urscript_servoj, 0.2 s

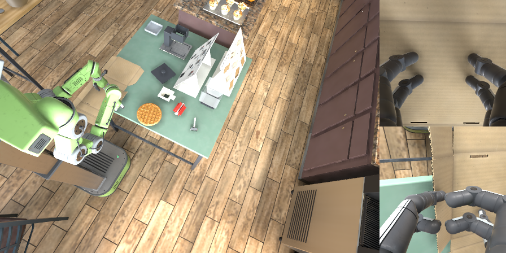R joints -7 -33 53 92 142 140 48, 371 -94 805, 0 26 -97, -2 96 26, 0, tips 0 -2 148, 18 11 108, -18 11 108, -18 -11 108. L joints -20 -10 49 65 132 132 -118, 466 54 778, 0 -1 -100, 1 -100 1, 66, tips 18 41 147, 18 -41 147, -18 -37 147, -18 44 147. Torso joints 671. Base. Camera -22 -723 2064, 38 7 -92, 43 -89 11
servoj([-0.1299, -0.5838, 0.9262, 1.5986, 2.4821, 2.4387, 0.8380]) # right
rq_move(255) # right
set_thumb([0.000, -0.002, 0.148]) # right
set_index([0.018, 0.011, 0.108]) # right
set_middle([-0.018, 0.011, 0.108]) # right
set_ring([-0.018, -0.011, 0.108]) # right
servoj([-0.3528, -0.1692, 0.8624, 1.1385, 2.2995, 2.3088, -2.0531]) # left
rq_move(121) # left
set_thumb([0.018, 0.041, 0.147]) # left
set_index([0.018, -0.041, 0.147]) # left
set_middle([-0.018, -0.037, 0.147]) # left
set_ring([-0.018, 0.044, 0.147]) # left
set_torso([0.671])
set_base([0.000, 0.000, 0.0000])

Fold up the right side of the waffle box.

servoj([-0.1016, -0.6500, 0.9354, 1.6471, 2.4755, 2.4447, 0.8048]) # right
rq_move(252) # right
set_thumb([0.000, -0.006, 0.150]) # right
set_ring([-0.018, -0.011, 0.109]) # right
servoj([-0.3521, -0.1703, 0.8406, 1.1430, 2.3175, 2.2833, -2.0327]) # left
rq_move(113) # left
set_index([0.018, -0.045, 0.147]) # left
set_middle([-0.018, -0.033, 0.147]) # left
set_ring([-0.018, 0.045, 0.148]) # left
set_base([0.000, 0.000, 0.0002])
